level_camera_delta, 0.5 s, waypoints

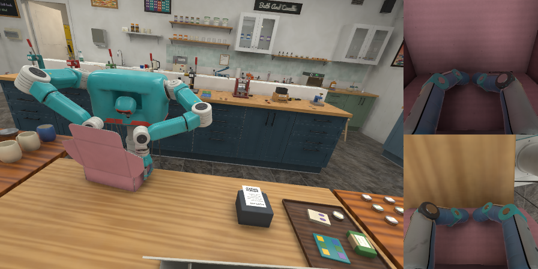R -460 559 760, 0 100 0, 85 0 53, 13, tips 0 -13 116, 13 0 117, 0 14 117, -14 0 117. L -225 558 698, 0 100 0, -51 0 86, 11, tips 0 12 122, 12 0 123, 0 -12 122, -12 0 122. Base. Camera 1387, 4 41 91, 100 -9 0

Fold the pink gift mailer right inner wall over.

R501501499500500500487t500508497i480500489m500483491r518500490 L501500500500501500490t502484491i469497476m505530476r523496485 B500500500
